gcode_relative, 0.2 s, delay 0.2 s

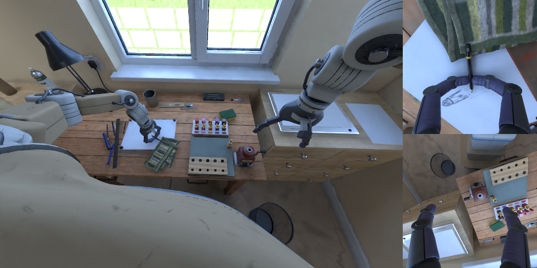R 390 -123 298, 0 0 -100, 0 100 0, 126, tips 0 -74 146, 0 74 147. L 356 428 0, 6 -2 -100, -97 23 -6, 3, tips 0 12 129, 0 -8 130. Base. Camera 82 28 676, 50 20 -84, 37 -93 0

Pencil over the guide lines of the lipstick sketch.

T2 G91 G1 X0.2 Y0.6 Z5.6 A0.0 B0.0 C0.0 S0.0
